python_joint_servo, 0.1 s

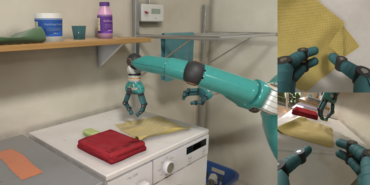R joints 78 30 -38 111 61 -40 69, 497 170 935, 23 96 -17, 93 -16 33, 45, tips 0 -32 145, 12 30 146, -12 30 146. L joints -43 135 71 54 -66 92 24, 566 492 923, 1 0 -100, 92 40 1, 18, tips 0 18 145, 12 -18 146, -12 -17 146. Torso joints 333. Camera -362 1394 1317, 69 -69 -23, -71 -71 0
right.servo_j([1.367, 0.532, -0.661, 1.945, 1.066, -0.702, 1.208])
right.gripper.move(0.045)
right.move_thumb(0.000, -0.032, 0.145)
right.move_index(0.012, 0.030, 0.146)
right.move_middle(-0.012, 0.030, 0.146)
left.servo_j([-0.746, 2.357, 1.236, 0.944, -1.157, 1.600, 0.411])
left.gripper.move(0.018)
left.move_thumb(0.000, 0.018, 0.145)
left.move_index(0.012, -0.018, 0.146)
left.move_middle(-0.012, -0.017, 0.146)
torso.move(0.333)

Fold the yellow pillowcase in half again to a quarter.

right.move_index(0.012, 0.031, 0.146)
right.move_middle(-0.012, 0.031, 0.146)
left.servo_j([-0.780, 2.390, 1.214, 0.888, -1.124, 1.573, 0.523])
left.move_thumb(0.000, 0.019, 0.146)
left.move_index(0.012, -0.018, 0.147)
left.move_middle(-0.012, -0.018, 0.147)
